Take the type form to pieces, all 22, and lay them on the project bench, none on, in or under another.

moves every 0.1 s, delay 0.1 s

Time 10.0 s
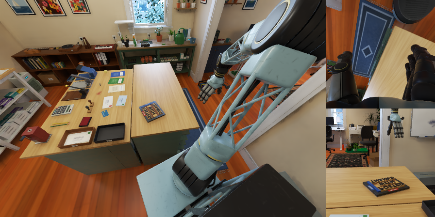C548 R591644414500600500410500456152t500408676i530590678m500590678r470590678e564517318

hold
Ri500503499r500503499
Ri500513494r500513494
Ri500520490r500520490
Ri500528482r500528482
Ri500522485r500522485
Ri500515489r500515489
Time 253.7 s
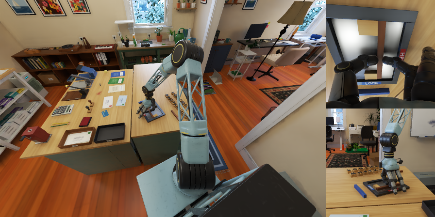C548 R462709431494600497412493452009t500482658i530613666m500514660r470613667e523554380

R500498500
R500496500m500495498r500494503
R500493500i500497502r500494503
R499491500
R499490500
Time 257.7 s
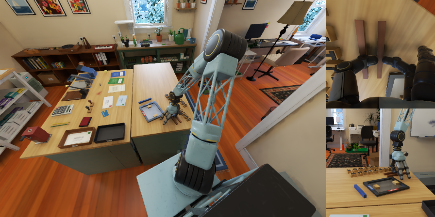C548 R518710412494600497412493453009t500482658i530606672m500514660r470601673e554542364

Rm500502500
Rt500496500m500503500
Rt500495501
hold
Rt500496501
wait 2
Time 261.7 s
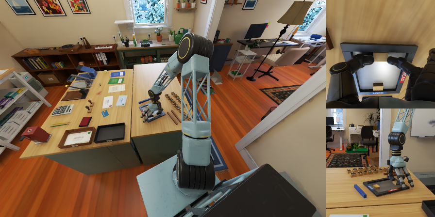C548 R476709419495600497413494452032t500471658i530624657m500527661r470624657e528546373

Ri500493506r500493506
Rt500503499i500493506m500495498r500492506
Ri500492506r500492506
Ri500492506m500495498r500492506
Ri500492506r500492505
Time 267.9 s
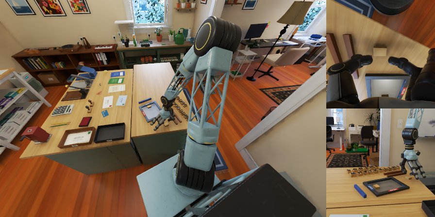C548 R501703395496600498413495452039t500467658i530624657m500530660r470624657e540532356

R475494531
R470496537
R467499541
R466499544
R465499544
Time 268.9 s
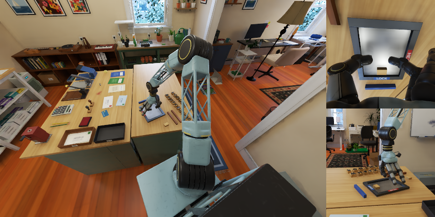C548 R471701434496600496413495452039t500467658i530624657m500530660r470624657e530549375

R472504536
R479507528
R484508520
R492510510
R497511503
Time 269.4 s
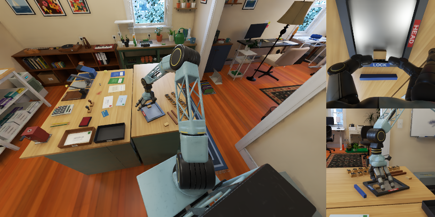C548 R460703449496600496412495452039t500468658i530624657m500530660r470624657e522560384

R500511500
R500510500
R500508500
R500506500
hold
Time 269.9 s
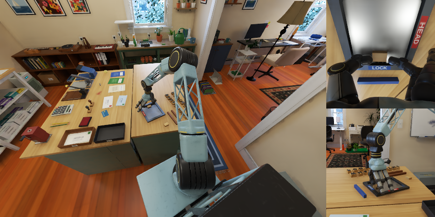C548 R459709450496600497412495452039t500468658i530624657m500530660r470624657e520564386

hold
hold
Rt500504500m500497500
Rt500506500m500495500
hold
Rm500495500
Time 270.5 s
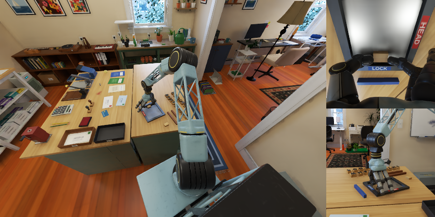C548 R459709450496600497412495452033t500471658i530624657m500527660r470624657e520564386

Rt500499499m500498499r500499501
Rt500501499i500494505m500495498r500494505
Ri500493506r500493506
Rt500503499i500492506m500495498r500492506
Ri500492506r500492506
Ri500492506r500492506
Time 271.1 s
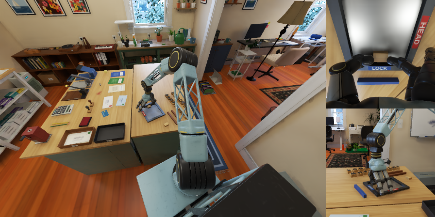C548 R459709450496600497412495452032t500471658i530618662m500526660r470618663e520564386

Ri500492505r500492505
Ri500492505r500492505
R501499500i500492505r500492505
R501497500i500493504r500492504
R500494500
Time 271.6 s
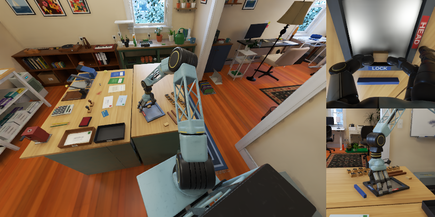C548 R459709450496600497412495452032t500471658i530606670m500526660r470606670e520564386

R500492500
R501490500
R501490500i500498501r500499501
R500490500
R499492500
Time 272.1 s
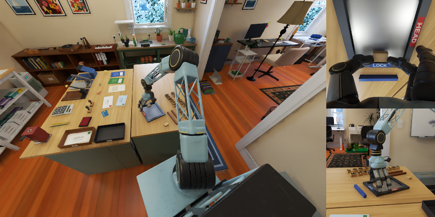C548 R460705450496600497412495452032t500471658i530601673m500526660r470600673e521562384

R499495500
hold
R500499500
hold
hold
R505494494
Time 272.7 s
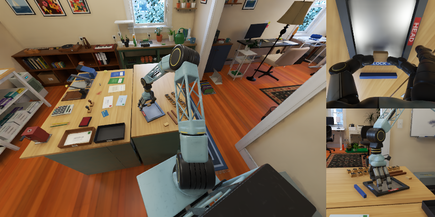C548 R460702450496600497412495452032t500471658i530600673m500526660r470600674e521560384

R512489486
R520487476e518478485
R526491469
R532496464
R534498459
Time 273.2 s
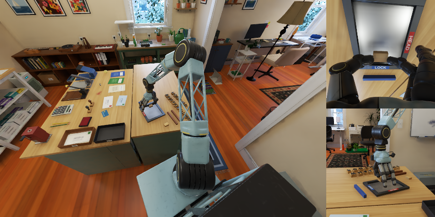C548 R466699441496600498412495452032t500471658i530600673m500526660r470600674e527553378

R535500457
R536501458
R536500458
R535500457
R533502460
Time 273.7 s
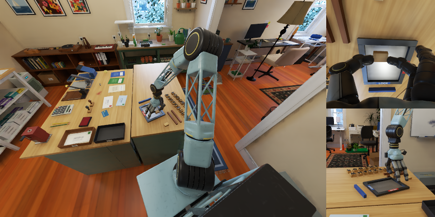C548 R483698420496600498413495452032t500471658i530600673m500526660r470600674e535540366

R529506466
R522510474
R516513481
R509514489
R504514496
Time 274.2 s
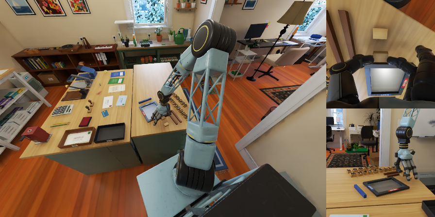C548 R496702404495600498412495452032t500471658i530600673m500526660r470600674e540535360

R500514500
R499513501
R500510500
R500507500
R500504500
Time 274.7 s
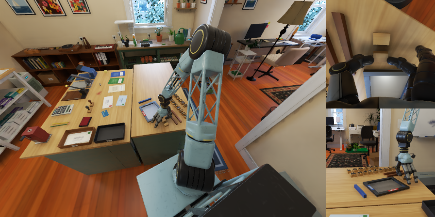C548 R497709403496600497412495452032t500471658i530600673m500526660r470600674e538538364

R500503500
hold
hold
hold
Rt500501499m500497499
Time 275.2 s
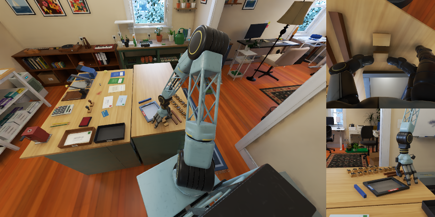C548 R497710403496600497412495452032t500471658i530600673m500526660r470600674e537539365

Rt500499500m500499500
Rm500501500
Rt500499500
Rt500498500m500502500
Ri500502499m500503500r500502499
Rt500498500i500513493m500503500r500513493
Ri500518489r500516490
Ri500517488r500516489
Ri500512491r500512490
Ri500508493r500509492
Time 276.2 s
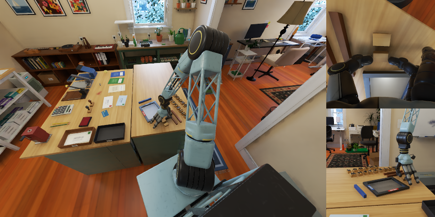C548 R497710403496600497412495452038t500468658i530616664m500530660r470614665e537539365

Ri500505496r500506495
hold
Ri500504496r500502499
Ri500502498
hold
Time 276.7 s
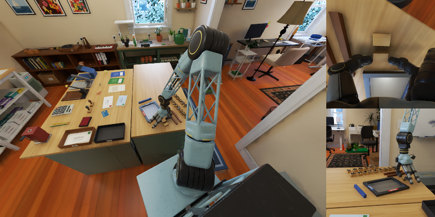C548 R497710403496600497412495452038t500468658i530623658m500530660r470624657e537539365

Ri500503497
hold
R500496500
R500492500
R500486500
R500481500
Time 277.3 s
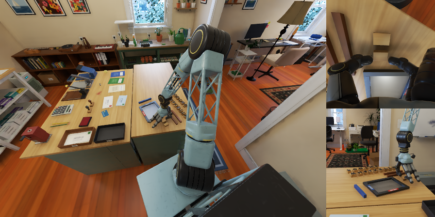C548 R497708403496600497412495452038t500468658i530622659m500530660r470624657e538538364

R499473500
R501467500t500498500m500502500
R508466501t500495501m500505501
R517469503500501500500t500498500m500501500
R524471504t500496501m500503501
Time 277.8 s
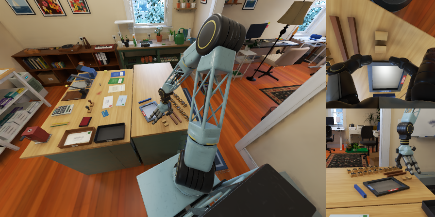C548 R499693404496600498412495452043t500466658i530622659m500533661r470624657e542530354

R528472504t500499500m500500499
R531472504t500496502m500504502
R534472505500501499500t500498503m500502501
R537472506t500495506m500505506
R538473505t500497505m500502502
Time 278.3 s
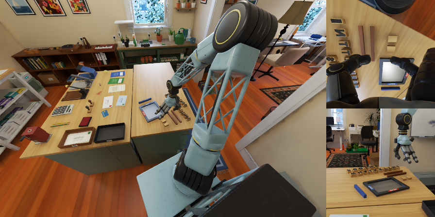C548 R514679406496600498412496453050t500462660i530622659m500535662r470624657e550523340

R541475506t500496505m500504506
R542476505500501499500t500498504m500500501
R543477506t500496505m500504506
R543477505t500499502m500500501e512495480
R544478506500501499500t500499501m500503505
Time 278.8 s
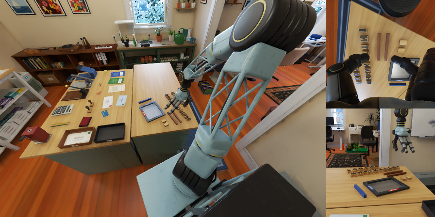C548 R535666408497600499411497454060t500457669i530622659m500540669r470624657e556518328

R545480506t500500499m500500501
R544481506t500497504m500504506
R544482506500500499500t500499501m500501501
R544483506t500496506m500504506
R542485506500501499500t500500501m500500501
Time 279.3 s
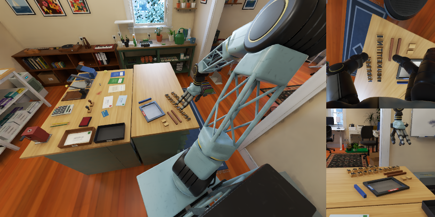C548 R557656410498600499411497454066t500454671i530622659m500543673r470624657e561517320

R541486505t500497504m500504504
R540487505501501499500t500500501m500501501
R538489504t500496502m500504502
R535491505t500499501m500500501
R532494504500501498500t500496501m500504501e513504499
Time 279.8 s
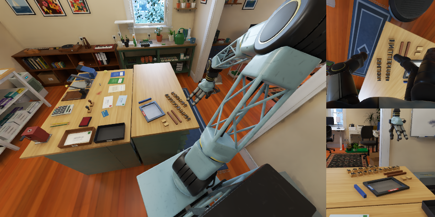C548 R577650413498600500411498455074t500450675i530622659m500548677r470624657e566517317

R529495504t500494501m500506501
R526496503t500490500m500510500
R521497503t500488500m500511500
R513499502t500488500m500511500
Rt500488500m500512500
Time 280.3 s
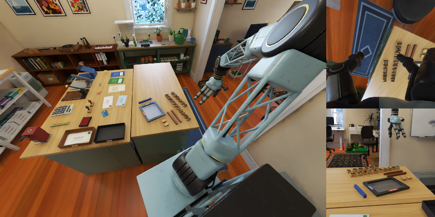C548 R590648414500600500410500456095t500440676i530622659m500559678r470624657e572520316

R500500500t500487500m500512500
Rt500486500m500512500
Rt500489500m500511500
Rt500488500m500511500
Rt500489500m500511500
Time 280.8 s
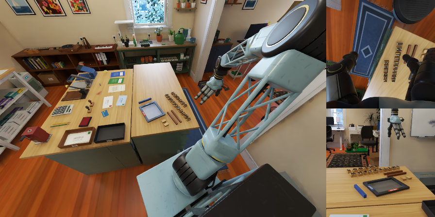C548 R591648414500600500410500456130t500423676i530623659m500576679r470624657e572520316

Rt500490501m500511500
Rt500491500m500508500
hold
Rt500496499
hold
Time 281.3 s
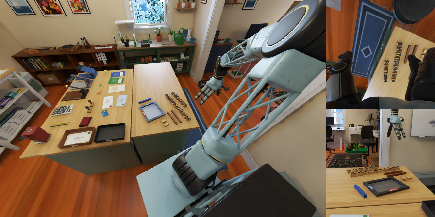C548 R591648414500600500410500456152t500409676i530623659m500590678r470624657e572520316

hold
hold
hold
hold
hold
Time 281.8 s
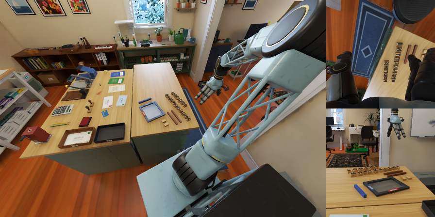C548 R591648414500600500410500456152t500407676i530623659m500590678r470624657e572520316

hold
hold
hold
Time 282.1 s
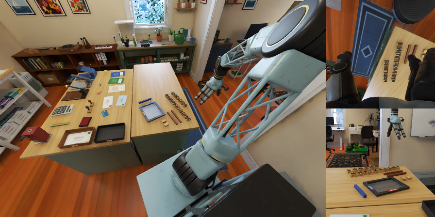C548 R591648414500600500410500456152t500407676i530623659m500590678r470624657e572520316

hold
hold
hold
hold
hold
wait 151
done
